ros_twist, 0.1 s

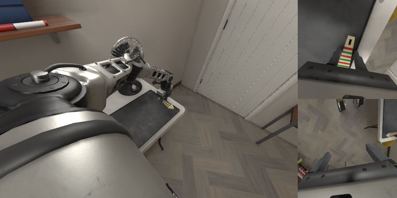R 384 -121 1201, 0 0 -100, 0 100 0, 110. L 528 392 763, 0 0 -100, 100 4 0, 40. Base. Head 49 46. Camera 93 60 1332, 46 52 -72, 75 -66 0

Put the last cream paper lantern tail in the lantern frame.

right_twist: {linear: {x: 0.000, y: 0.000, z: 0.000}, angular: {x: 0.00, y: 0.00, z: 0.00}}
right_gripper: {position: 0.110}
left_twist: {linear: {x: -0.003, y: 0.004, z: -0.005}, angular: {x: 0.00, y: 0.00, z: 0.00}}
left_gripper: {position: 0.000}
cmd_vel: {linear: {x: 0.000, y: 0.000}, angular: {z: 0.00}}
head: {pan: 0.00, tilt: 0.00}
